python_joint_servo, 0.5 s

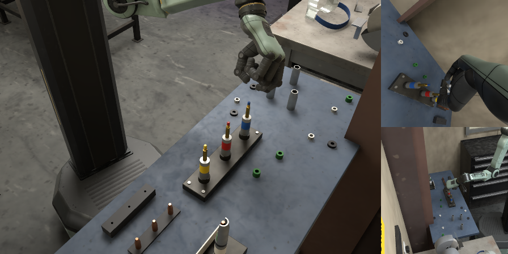R joints -38 15 96 -43 -88 15, 590 194 199, 6 -52 -85, 100 8 2, 11, tips 22 35 129, 23 78 130, 8 52 89, -14 48 80. Torso joints 835. Base. Camera 1077 -351 767, -57 43 -70, 60 80 0
arm.servo_j([-0.655, 0.256, 1.677, -0.759, -1.535, 0.260])
arm.gripper.move(0.011)
arm.move_thumb(0.022, 0.035, 0.129)
arm.move_index(0.023, 0.078, 0.130)
arm.move_middle(0.008, 0.052, 0.089)
arm.move_ring(-0.014, 0.048, 0.080)
torso.move(0.835)
base.move(0.000, 0.000, 0.000)

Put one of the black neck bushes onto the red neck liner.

arm.servo_j([-0.481, 0.199, 1.872, -0.367, -1.503, 0.252])
arm.move_thumb(0.022, 0.034, 0.129)
arm.move_middle(0.008, 0.053, 0.089)
arm.move_ring(-0.014, 0.049, 0.079)
